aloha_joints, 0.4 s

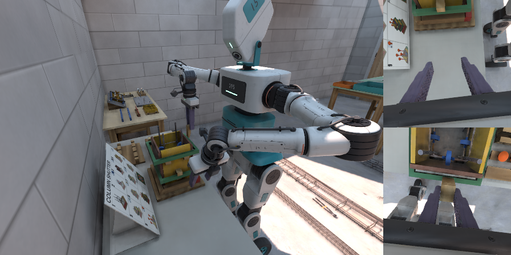R joints 105 30 -92 121 104 -88 88, 338 -83 1032, 0 -1 -100, 3 -100 1, 27. L joints 93 70 -100 110 107 -66 -48, 428 242 959, 5 -42 -91, -99 -12 0, 60. Torso joints 402. Base. Camera 632 719 1439, -32 -84 -44, -93 37 -3
[1.631, 1.222, -1.748, 1.920, 1.875, -1.145, -0.845, 0.47, 1.830, 0.529, -1.613, 2.109, 1.811, -1.544, 1.539, 0.21, 0.402, 0.000, 0.000, 0.000]

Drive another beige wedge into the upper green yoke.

[1.630, 1.222, -1.748, 1.920, 1.876, -1.144, -0.847, 0.47, 1.822, 0.520, -1.615, 2.098, 1.799, -1.534, 1.538, 0.00, 0.402, 0.000, 0.000, 0.000]
